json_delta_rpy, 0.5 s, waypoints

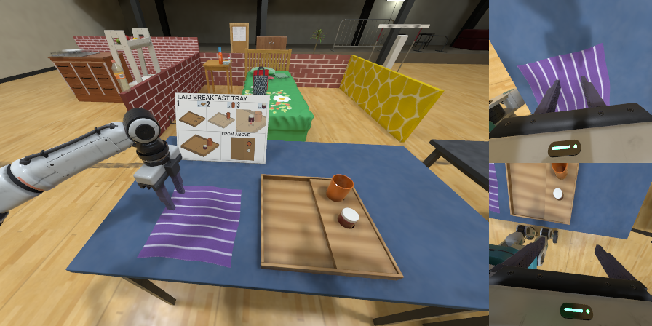R 287 -389 361, 0 0 -100, 0 -100 0, 128. L 457 247 80, 0 0 -100, 99 -14 0, 52. Base. Camera 154 6 512, 75 5 -66, 7 -100 0

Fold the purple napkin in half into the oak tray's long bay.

{"right": {"position": {"x": -1.4, "y": -0.8, "z": -0.5}, "rotation": {"roll": 0.1, "pitch": -0.2, "yaw": 0.0}}, "left": {"position": {"x": 0.4, "y": -1.8, "z": -0.3}, "rotation": {"roll": 0.1, "pitch": 0.0, "yaw": 0.0}}, "base": {"forward": 11.9, "left": 0.2, "turn_left": 3.9}}
